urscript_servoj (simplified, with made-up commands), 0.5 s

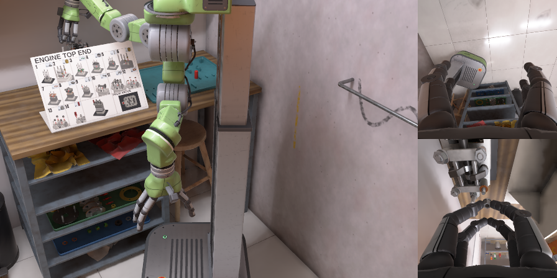R joints 39 33 39 51 85 -155 -87, 565 -497 1053, 26 16 -95, -54 84 0, 9, tips 19 -12 147, 18 12 147, -18 6 146, -18 -6 146. L joints 87 -64 96 75 129 136 -116, 96 468 924, 0 0 -100, 93 37 0, 126, tips 18 74 147, 18 -74 147, -18 -74 147, -18 74 147. Torso joints 734. Base. Camera 22 1412 1782, -4 -84 -54, -100 3 2
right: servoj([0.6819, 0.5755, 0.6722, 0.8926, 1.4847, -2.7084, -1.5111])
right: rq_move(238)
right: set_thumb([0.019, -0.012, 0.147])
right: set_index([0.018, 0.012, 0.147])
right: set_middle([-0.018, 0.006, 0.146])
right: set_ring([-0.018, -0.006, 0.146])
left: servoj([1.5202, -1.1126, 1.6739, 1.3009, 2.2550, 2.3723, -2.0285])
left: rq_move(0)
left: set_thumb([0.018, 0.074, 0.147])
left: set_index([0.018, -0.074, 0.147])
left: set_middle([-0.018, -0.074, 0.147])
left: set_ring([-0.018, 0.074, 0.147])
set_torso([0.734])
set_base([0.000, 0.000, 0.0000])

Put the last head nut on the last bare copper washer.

right: servoj([0.6962, 0.5801, 0.6639, 0.8917, 1.4848, -2.7065, -1.5261])
right: rq_move(255)
right: set_thumb([0.019, -0.006, 0.144])
right: set_index([0.018, 0.003, 0.143])
right: set_middle([-0.018, 0.000, 0.143])
right: set_ring([-0.018, 0.000, 0.142])
set_base([0.000, 0.000, -0.0001])
